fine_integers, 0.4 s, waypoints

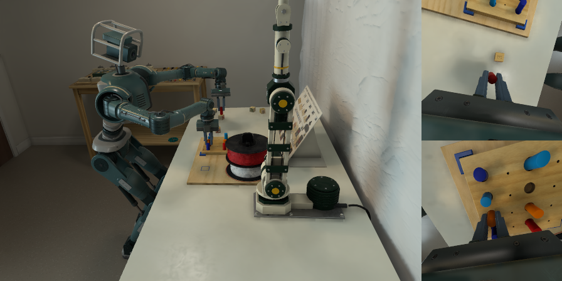R 485 -144 50, -1 -1 -100, 100 1 -1, 17. L 532 149 123, 1 -34 -94, -100 0 -1, 16. Base. Camera 692 -1630 786, -12 89 -44, 99 10 -6
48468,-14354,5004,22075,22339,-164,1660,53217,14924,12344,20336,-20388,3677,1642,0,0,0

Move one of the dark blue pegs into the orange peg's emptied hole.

48448,-14347,4723,22071,22339,-154,3560,53217,14927,12344,20334,-20388,3677,35,-6,22,-4
